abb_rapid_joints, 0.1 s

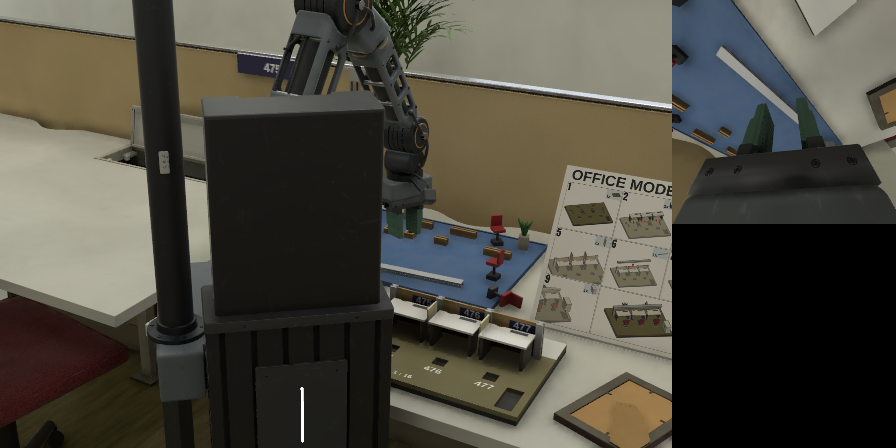R joints 49 21 127 -5 33 -66, 283 -270 130, -5 -2 -100, -37 93 0, 31. Torso joints 489. Base. Camera -1267 136 812, 91 -16 -39, -17 -99 0
MoveAbsJ [48.9,20.6,127.3,-5.3,33.2,-66.3], vmax, fine, tool0;
g_MoveTo 30.9;
Set_torso [489.4];
Set_base [0.0,0.0,0.0];

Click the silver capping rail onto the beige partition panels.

MoveAbsJ [45.3,27.4,122.5,-3.0,30.3,-80.7], vmax, fine, tool0;
Set_base [0.0,-0.1,0.0];
